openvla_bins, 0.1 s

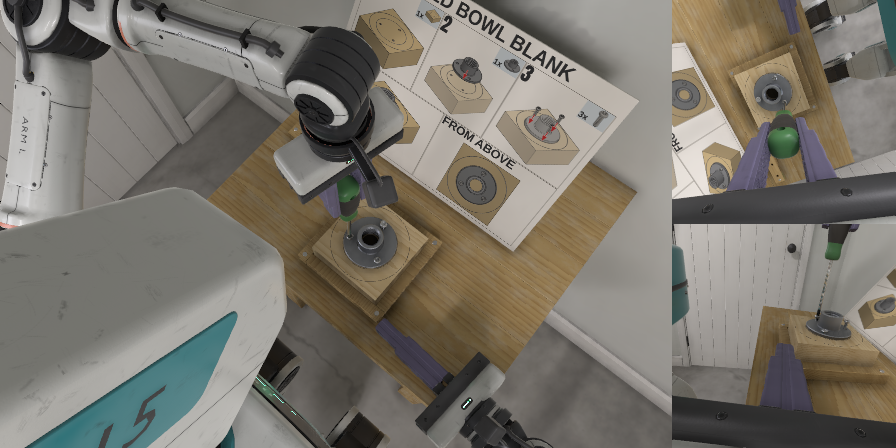R 74 157 779, -68 -60 43, 72 -67 20, 0. L 12 -34 668, 6 33 94, -82 56 -14, 31. Base. Camera 1641, -5 -34 -94

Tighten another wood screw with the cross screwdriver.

128 128 128 128 128 128 0 128 128 128 131 142 166 0 128 128 128
